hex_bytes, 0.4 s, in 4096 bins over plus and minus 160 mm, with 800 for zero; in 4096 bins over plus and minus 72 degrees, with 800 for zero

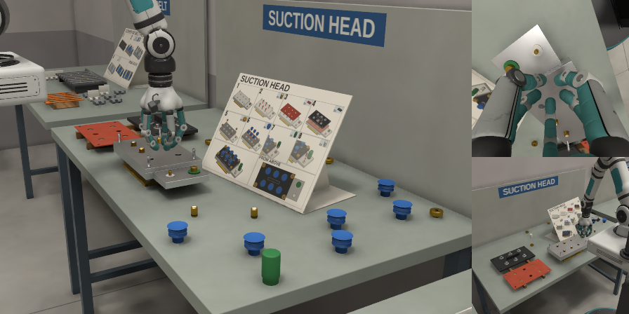R -188 399 1330, -1 100 1, -54 -1 84, 30, tips 0 -23 146, 22 -7 147, 13 18 147, -13 19 146, -21 -7 146. Base. Camera 526, 0 31 95, 100 0 0

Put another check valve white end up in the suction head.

87325E966800800800CFD800800800800800800800800800800800800800800800800800800
